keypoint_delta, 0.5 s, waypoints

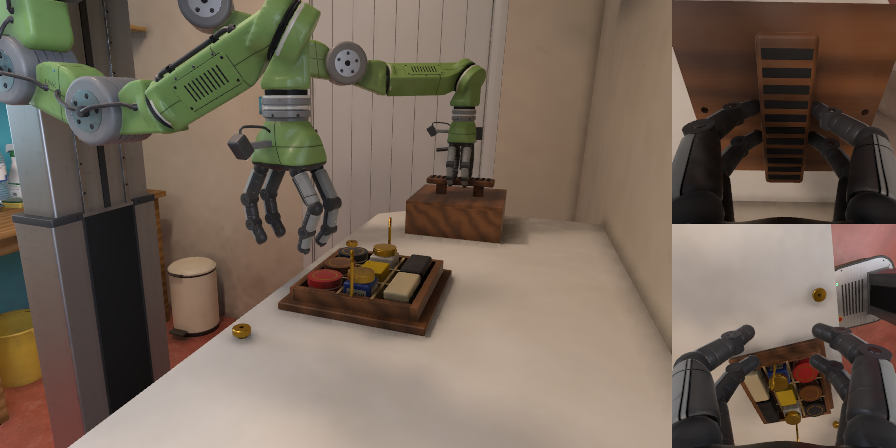R -59 176 596, 1 100 0, -81 1 58, 57, tips 19 -37 147, 18 36 147, -18 36 146, -18 -36 146. L 322 206 1212, 0 100 0, 38 0 93, 46, tips 18 32 147, 18 -30 147, -18 -29 147, -18 33 146. Base. Camera 333, 0 26 97, 100 0 0

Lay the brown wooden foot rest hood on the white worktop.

R530500531498500488515500520t500499500i500501500m500501500r500499500 L500485499507501521490501480t500512500i500486500m500485500r500512500 B500500500
